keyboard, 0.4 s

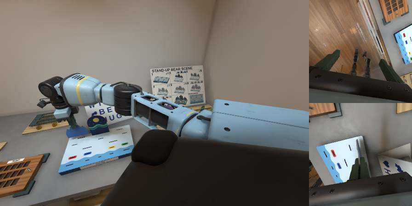R -396 417 419, -1 100 -1, -31 1 95, 2. L -426 205 -15, 0 100 0, 45 0 89, 110. Base. Head -63 34. Camera 536, 0 56 83, 100 0 0

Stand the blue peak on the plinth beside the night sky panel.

R> d2 f10 x2
